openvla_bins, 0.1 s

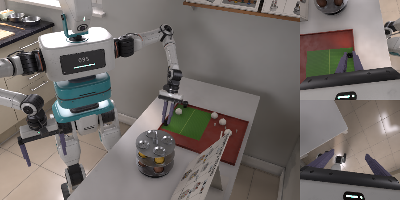R -417 230 1107, -2 83 56, -89 24 -38, 128. L 89 117 1511, -18 97 18, -92 -23 32, 21. Base. Camera 1758, 2 -83 -56

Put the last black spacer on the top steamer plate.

128 128 128 128 128 128 255 128 128 128 128 128 128 32 128 128 128
